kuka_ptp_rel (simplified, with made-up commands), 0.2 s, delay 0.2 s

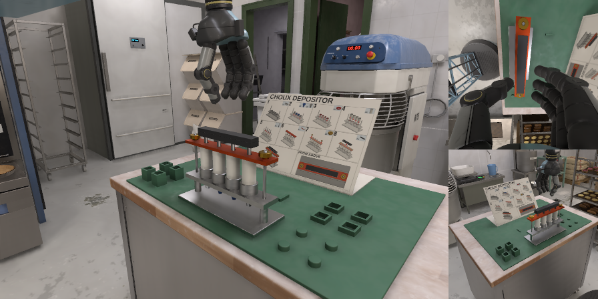R joints -24 34 -8 130 12 13 16, 543 136 1219, 7 -1 -100, 98 -18 7, 38, tips 0 -32 175, 30 30 178, 0 30 178, -30 30 178. Torso joints 894. Camera -15 -260 1277, 78 56 -28, 58 -82 -2

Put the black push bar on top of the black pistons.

PTP_REL {A1 -0.03, A2 -0.10, A3 -0.04, A4 0.02, A5 -0.04, A6 0.08, A7 0.03}
